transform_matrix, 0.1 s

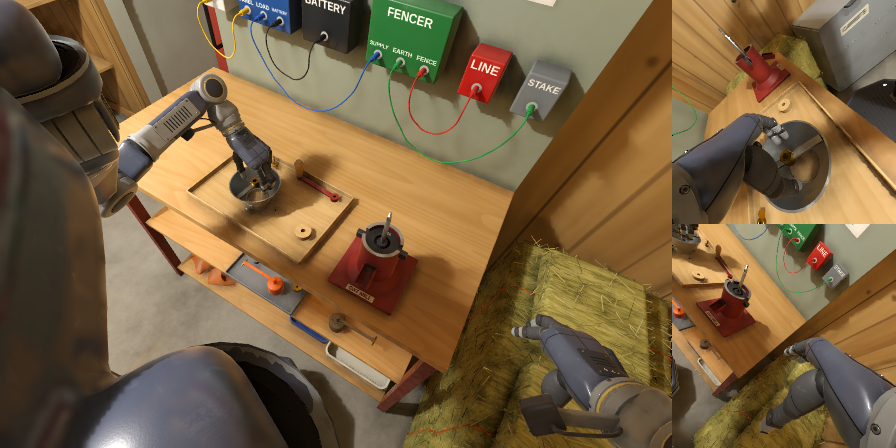R 410 -330 264, 0 0 -100, 77 64 0, 96, tips 15 -12 123, 21 106 124, 4 106 125, -13 107 122, -28 104 102. L 358 357 82, 0 0 -100, -29 96 0, 63, tips 15 -7 124, 24 -86 125, 6 -84 125, -10 -40 66, -22 -39 60. Base. Camera 128 -234 732, 39 44 -81, 79 -62 5
right matrix: -0.641 0.768 -0.001 0.410 0.768 0.641 0.002 -0.330 0.002 0.000 -1.000 0.264; gripper: 0.096; thumb: 0.015 -0.012 0.123; index: 0.021 0.106 0.124; middle: 0.004 0.106 0.125; ring: -0.013 0.107 0.122; little: -0.028 0.104 0.102
left matrix: -0.956 -0.293 -0.001 0.358 -0.293 0.956 0.001 0.357 0.001 0.001 -1.000 0.082; gripper: 0.063; thumb: 0.015 -0.007 0.124; index: 0.024 -0.086 0.125; middle: 0.006 -0.084 0.125; ring: -0.010 -0.040 0.066; little: -0.022 -0.039 0.060
base: 0.000 0.000 0.000

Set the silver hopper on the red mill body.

right matrix: -0.641 0.768 -0.001 0.410 0.768 0.641 0.003 -0.330 0.003 0.001 -1.000 0.264
left matrix: -0.956 -0.293 -0.001 0.358 -0.293 0.956 0.001 0.356 0.000 0.002 -1.000 0.076; gripper: 0.048; thumb: 0.015 -0.017 0.124; index: 0.024 -0.081 0.125; middle: 0.006 -0.079 0.125; ring: -0.009 -0.039 0.066; little: -0.021 -0.039 0.060
